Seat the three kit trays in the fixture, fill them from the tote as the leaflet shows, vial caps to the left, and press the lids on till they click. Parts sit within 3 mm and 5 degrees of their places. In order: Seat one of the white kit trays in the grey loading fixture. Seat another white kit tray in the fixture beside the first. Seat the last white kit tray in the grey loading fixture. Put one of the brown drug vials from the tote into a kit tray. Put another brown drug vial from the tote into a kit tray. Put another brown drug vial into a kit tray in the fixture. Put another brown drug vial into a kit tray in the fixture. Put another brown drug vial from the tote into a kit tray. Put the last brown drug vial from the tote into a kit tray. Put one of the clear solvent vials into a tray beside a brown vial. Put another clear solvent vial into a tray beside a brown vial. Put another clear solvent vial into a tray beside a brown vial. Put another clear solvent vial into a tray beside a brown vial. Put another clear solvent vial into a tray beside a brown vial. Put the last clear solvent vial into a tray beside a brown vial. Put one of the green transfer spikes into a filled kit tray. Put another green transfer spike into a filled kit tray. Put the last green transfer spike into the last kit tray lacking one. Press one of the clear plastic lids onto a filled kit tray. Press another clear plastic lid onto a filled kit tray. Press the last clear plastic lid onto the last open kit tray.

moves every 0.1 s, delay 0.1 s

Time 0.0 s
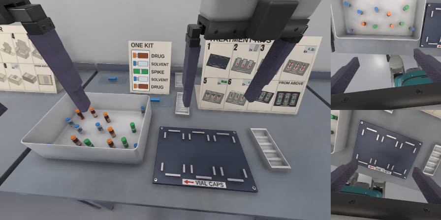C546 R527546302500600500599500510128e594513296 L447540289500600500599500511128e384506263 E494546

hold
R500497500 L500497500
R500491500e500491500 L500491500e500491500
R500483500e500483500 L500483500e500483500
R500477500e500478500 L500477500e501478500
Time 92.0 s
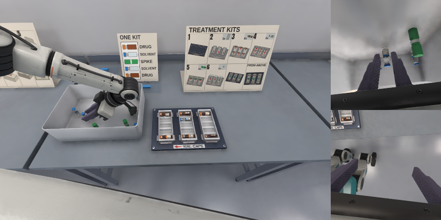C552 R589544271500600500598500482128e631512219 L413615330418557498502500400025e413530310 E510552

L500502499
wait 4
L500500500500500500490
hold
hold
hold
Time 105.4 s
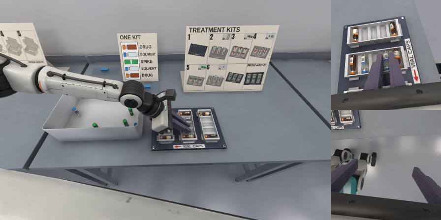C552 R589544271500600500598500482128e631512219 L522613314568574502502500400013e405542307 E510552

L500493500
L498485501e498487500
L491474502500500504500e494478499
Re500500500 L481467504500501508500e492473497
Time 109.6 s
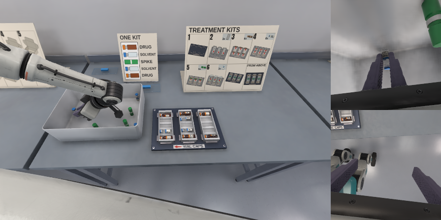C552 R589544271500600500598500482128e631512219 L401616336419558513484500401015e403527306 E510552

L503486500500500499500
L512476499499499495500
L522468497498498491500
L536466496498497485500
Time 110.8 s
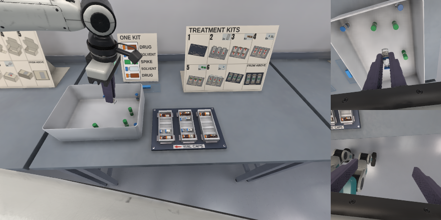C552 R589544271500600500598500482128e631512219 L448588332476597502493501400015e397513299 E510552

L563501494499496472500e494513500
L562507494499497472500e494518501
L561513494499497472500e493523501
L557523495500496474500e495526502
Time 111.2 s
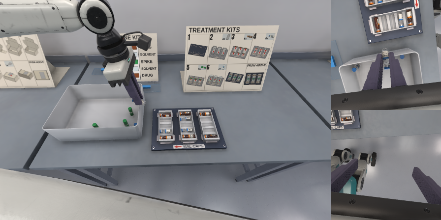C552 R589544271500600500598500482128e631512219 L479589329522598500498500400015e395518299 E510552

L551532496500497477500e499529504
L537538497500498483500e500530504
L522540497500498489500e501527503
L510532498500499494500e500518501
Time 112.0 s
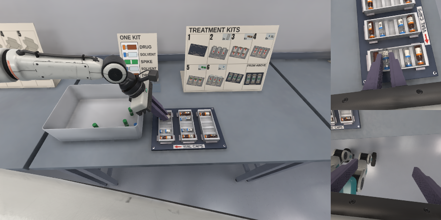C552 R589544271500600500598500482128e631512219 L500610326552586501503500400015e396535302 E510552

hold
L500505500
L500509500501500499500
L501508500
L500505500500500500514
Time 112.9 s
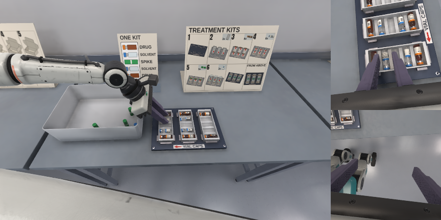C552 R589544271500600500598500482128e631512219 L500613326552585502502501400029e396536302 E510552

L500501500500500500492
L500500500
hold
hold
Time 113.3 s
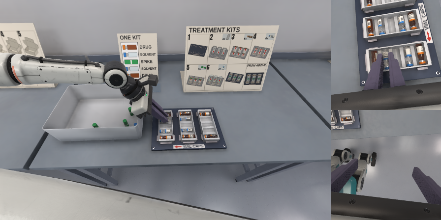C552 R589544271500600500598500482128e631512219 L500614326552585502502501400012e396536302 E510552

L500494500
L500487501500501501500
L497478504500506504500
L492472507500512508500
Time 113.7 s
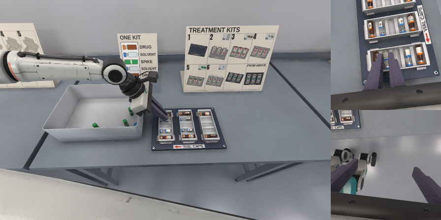C552 R589544271500600500598500482128e631512219 L499610327551586501501501400012e396535302 E510552

L488471510501519512500
L485474512502523515500e524478512
L485478513504525516500e528476512
L484482514506525516513
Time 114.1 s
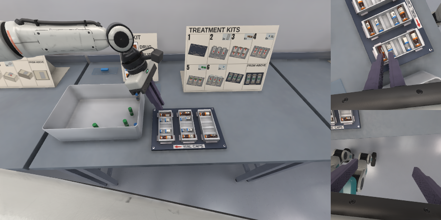C552 R589544271500600500598500482128e631512219 L494598332533594491471501404012e402527305 E510552

L484485514507525516500
L484486514509525515500
L484488514510525513500
L483490514511525512500
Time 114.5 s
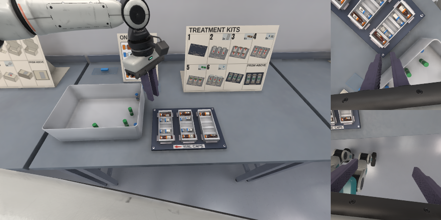C552 R589544271500600500598500482128e631512219 L487591338508600495437501422025e413520309 E510552

L483492515513525512500e504486498
L484494514514525510500e499487496
L484495514514525509500e491490494
L483496514515525507500
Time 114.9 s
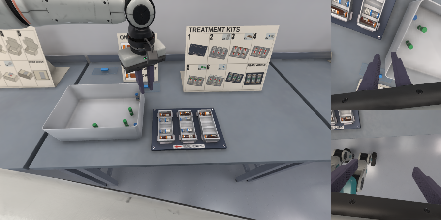C552 R589544271500600500598500482128e631512219 L480587344493599514412501452025e415514308 E510552

L484498514516525505500
L484500514516525504500
L484504514516525503500
L484508514516525501500
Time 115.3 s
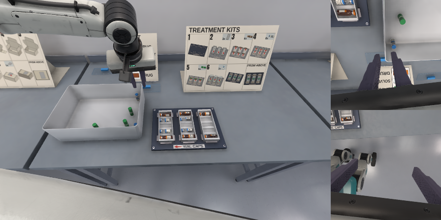C552 R589544271500600500598500482128e631512219 L472587350496591540401500490025e405514304 E510552

L484515514516525499500
L485521513515524498500
L489529509512518497500e469523478
L493534506507511498500
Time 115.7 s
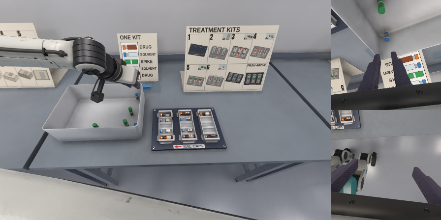C552 R589544271500600500598500482128e631512219 L466595356515580559403500526025e388522295 E510552

L497527503503505499500
L499517501
L500508499
L500503499500500500500
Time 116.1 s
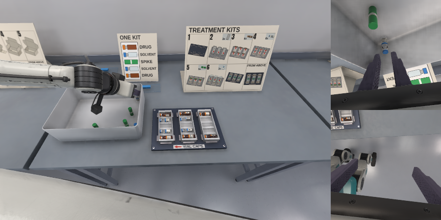C552 R589544271500600500598500482128e631512219 L465605357521577561405500533025e384528292 E510552

L500500500
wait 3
L500499501
hold
hold
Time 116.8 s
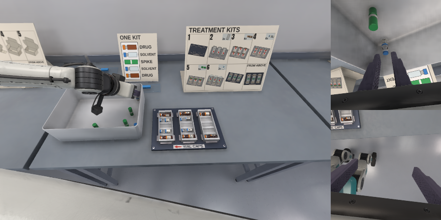C552 R589544271500600500598500482128e631512219 L464605357521577561405500533025e384529292 E510552

hold
L500505500
L500511500
L501518500
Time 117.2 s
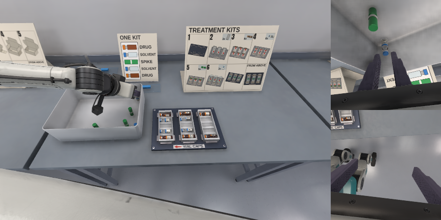C552 R589544271500600500598500482128e631512219 L465607357521577561405500533025e384529292 E510552

L501521500
L501518500
L500513500500500500484
L499507500
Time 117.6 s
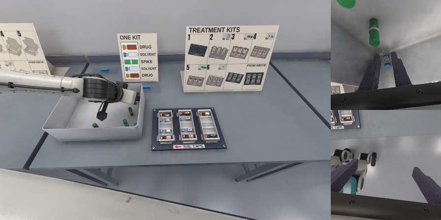C552 R589544271500600500598500482128e631512219 L465615357521577561405500533025e385533294 E510552

L499502500
hold
hold
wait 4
L500494500
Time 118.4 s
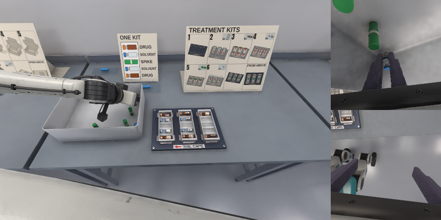C552 R589544271500600500598500482128e631512219 L465616357521577561405500533015e385534294 E510552

L500485500
L500471500
L501459500
L506450498497496501500e503472500
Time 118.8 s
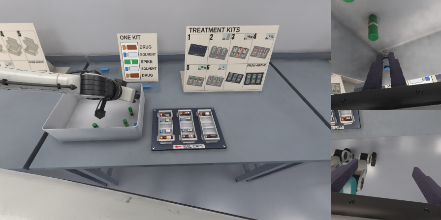C552 R589544271500600500598500482128e631512219 L465609357521577561405500532015e384531292 E510552

L511446496494492502500e516466509
L521452493488485503500
L530463490483479503500
L536476487480476502500
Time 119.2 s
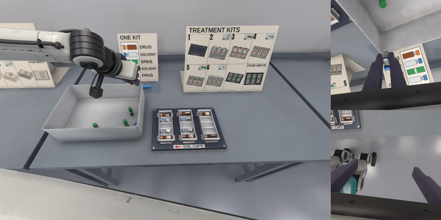C552 R589544271500600500598500482128e631512219 L468589356515581557403500524015e391517296 E510552

L537487486479475501500
L536494486480476498500
L536499486481476496500e548499514
L535504487481476494500e541504511
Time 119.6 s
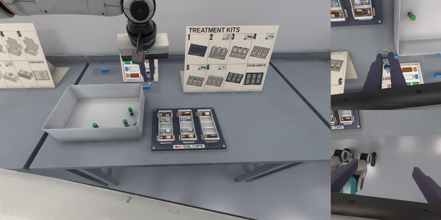C552 R589544271500600500598500482128e631512219 L483580350496595532401500488015e417510307 E510552

L535506488482476492500
L535509488483475490500
L535511487483475489500
L535513487484476487500
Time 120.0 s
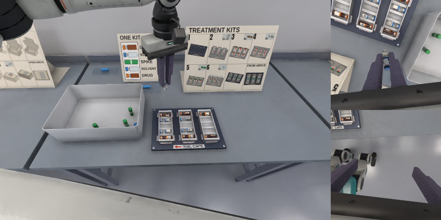C552 R589544271500600500598500482128e631512219 L499582344499600502412500452015e432514312 E510552

L535514487486476485500e499518504
L535516487487476484500
L535517488489476483500
L535519488490475482500
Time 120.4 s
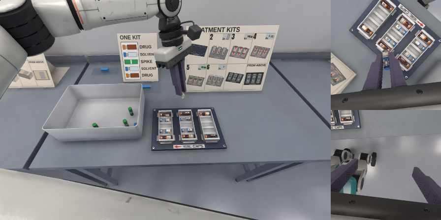C552 R589544271500600500598500482128e631512219 L516588338526595481440500420015e434522314 E510552

L535520487492475481500
L535523487494476480500e475524497
L535525488496476480500
L531525489497478481500
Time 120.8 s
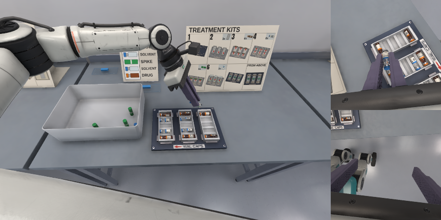C552 R589544271500600500598500482128e631512219 L530596333553583483470500405015e425534313 E510552

L525524490499482484500
L516519492500489489500
L508514495500495495500
L502508498
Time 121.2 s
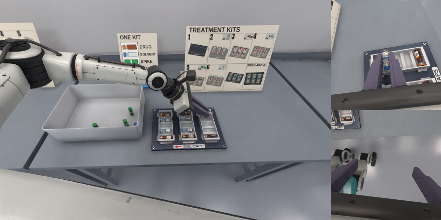C552 R589544271500600500598500482128e631512219 L543607328576565501501500400015e422541313 E510552

L500503499501500500500
hold
hold
L500504501
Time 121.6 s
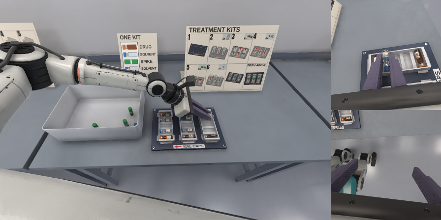C552 R589544271500600500598500482128e631512219 L544609328577564502502500400015e422542313 E510552

L500507501
L500507500
L500505500500500499515
L500503500500500500503
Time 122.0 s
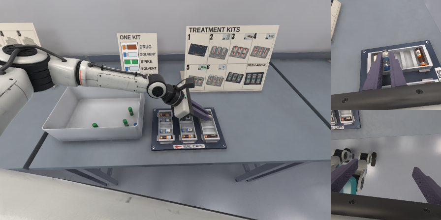C552 R589544271500600500598500482128e631512219 L544611328577564502502500400015e422543313 E510552

hold
hold
hold
L500500500500500500493
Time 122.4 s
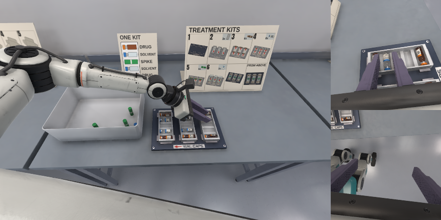C552 R589544271500600500598500482128e631512219 L544612328577564502502500400019e422544313 E510552

hold
hold
hold
L500493500
L499487499500499500500
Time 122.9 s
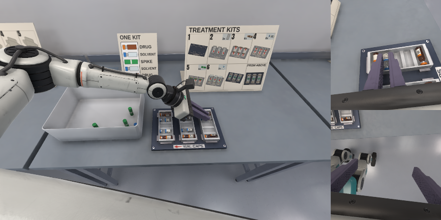C552 R589544271500600500598500482128e631512219 L544612328577564502502500400012e422544313 E510552

L494482499499494503500
L489481498499488506500e496474501
L486480497499484508500e493483499
L481480497497478510500e495494499
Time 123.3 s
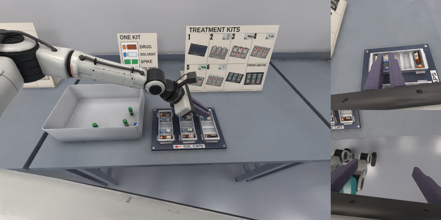C552 R589544271500600500598500482128e631512219 L541605327573567508511500401012e421535313 E510552

L477480498496473512500
L474483498494470512500
L474485497493470512500
L474488496492470512500
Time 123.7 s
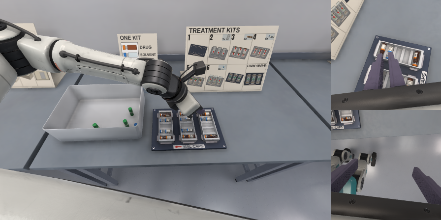C552 R589545271500600500598500482128e631512219 L533598326557578527542500409012e421531313 E510552

L474490496490470511513e521478501
L474491496488471510500e517481500
L474491495487471509500e515484499
L473493495487471507500
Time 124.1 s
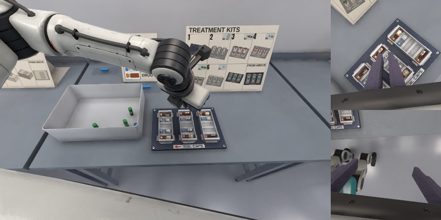C552 R589544271500600500598500482128e631512219 L520591325526590535581499442012e429522313 E510552

L474494495487471506500
L474494496486471504500
L474494496486471503500
L474495496486471501500
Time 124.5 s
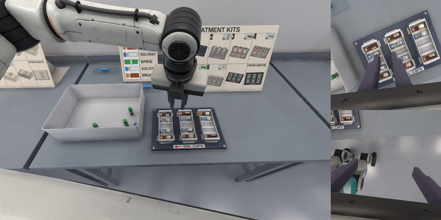C552 R589544271500600500598500482128e631512219 L508588323505597522598499483025e430519313 E510552

L474497496486471499500
L474498496486471498500e475503496
L474498496486471496500
L474499496487471495500
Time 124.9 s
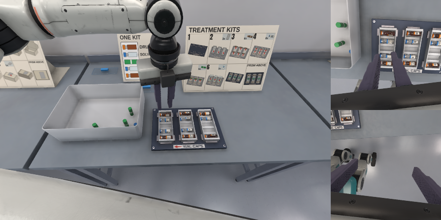C552 R589544271500600500598500482128e631512219 L497587321500600502596500527025e422520312 E510552

L474500496488471493500
L475502496489472492500
L474504497490472491500
L474506496491471490500
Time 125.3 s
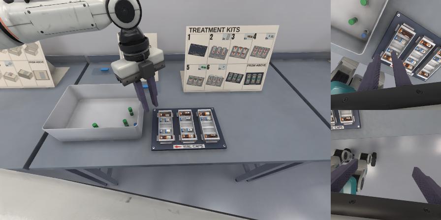C552 R589544271500600500598500482128e631512219 L487586320511599487578499562025e405525306 E510552

L474509496492471489500e451513466
L474514496493472488500e451514459
L476520496494473488500e456516456
L481529497496478490500e467514461
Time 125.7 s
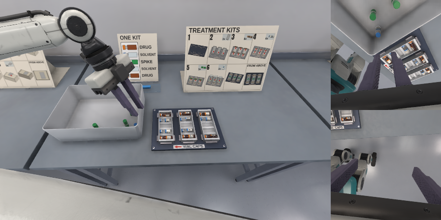C552 R589545271500600500598500482128e631512219 L474591318537592485539499592025e383532292 E510552

L487533498498486493500
L494526500500493497500
L498517500
L500508500
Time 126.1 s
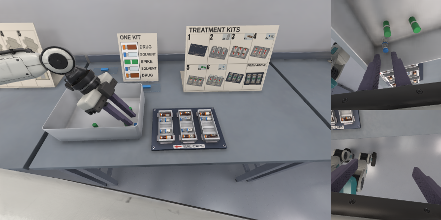C552 R589544271500600500598500482128e631512219 L468603317550586492516500599025e373536279 E510552

hold
hold
L500504500
L500510500
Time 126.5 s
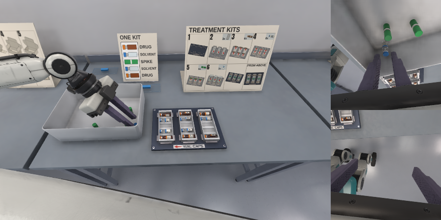C552 R589544271500600500598500482128e631512219 L468605317549587492516500599025e373537279 E510552

L500517499
L500521499
L500519499
L500513500500500500484
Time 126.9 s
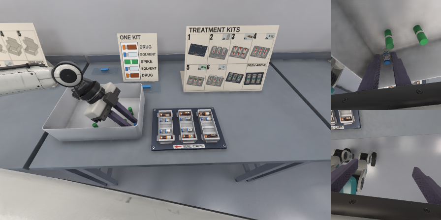C552 R589544271500600500598500482128e631512219 L468613317549587492516500599025e374539280 E510552

L500506501
hold
hold
L500500500
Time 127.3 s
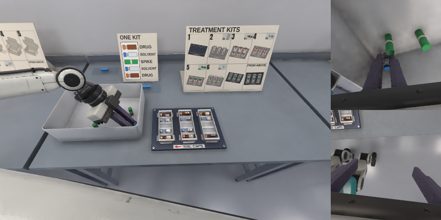C552 R589544271500600500598500482128e631512219 L468615317549587492516500599015e374540280 E510552

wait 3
L500494500
L500486500
L500473500
L500461500
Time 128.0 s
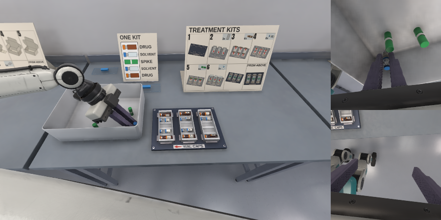C552 R589544271500600500598500482128e631512219 L468612317549587492515500599015e374539280 E510552

L502451500500502501500
Re500500500 L506447500500506503500e507483511
L513453499501515507500e522480529
L521464499503523511500e536478542
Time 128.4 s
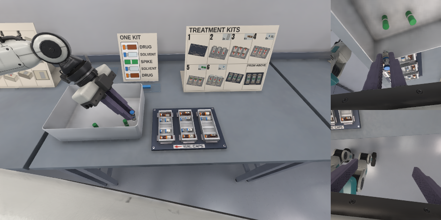C552 R589544271500600500598500482128e631512219 L469592317547588491519499598015e375534281 E510552

L525477499505527513500
L525486499506528513500
L525492500508527511500
L525495500510527510500
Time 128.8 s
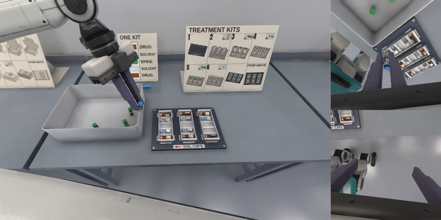C552 R589544271500600500598500482128e631512219 L479580316525595483555500583015e393525299 E510552

L524498499511527509500
L524501499511527509500
L524502500512527507500
L525503500513527506500e535488508
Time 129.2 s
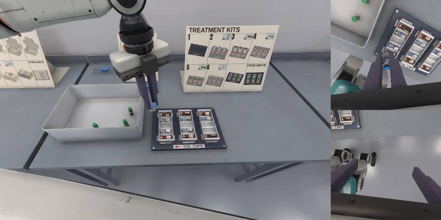C552 R589544271500600500598500482128e631512219 L488579316507599490581500558015e412519309 E510552

L525505499514527504500e531489505
L525505499514528503500
L524506499513528501500
L524507499514527500500
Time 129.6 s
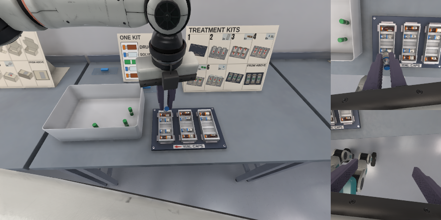C552 R589544271500600500598500482128e631512219 L500581316498599512599500514015e427515311 E510552

L524509499514527499500
L525509499514527497500
L525510499513527495500
L525510499512528494500e496506501
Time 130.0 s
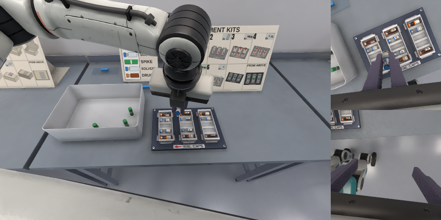C552 R589544271500600500598500482128e631512219 L511585316509594532596500472015e432516312 E510552

L524511499512528493500
L524512499511527492500
L524513499510527490500
L525513499509528489500
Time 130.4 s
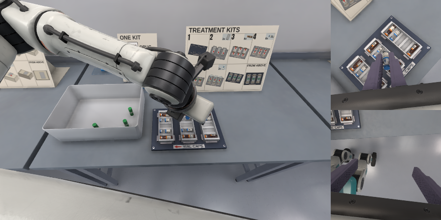C552 R589544271500600500598500482128e631512219 L521589315530587540579500439015e429521313 E510552

L524515499508527488500e475524498
L524516499507527487500e478524496
L525517500506528487500
L524519500504527487500
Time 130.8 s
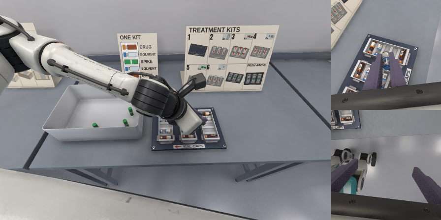C552 R589544271500600500598500482128e631512219 L532595314559574532548500412015e420531312 E510552

L521521501503524487500
L517521501502519489500
L510518501500512493500
L504514501500505497500
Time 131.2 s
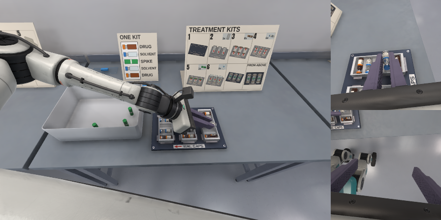C552 R589544271500600500598500482128e631512219 L543605314581558506507500400015e419536312 E510552

L501507501
L500502501
hold
hold
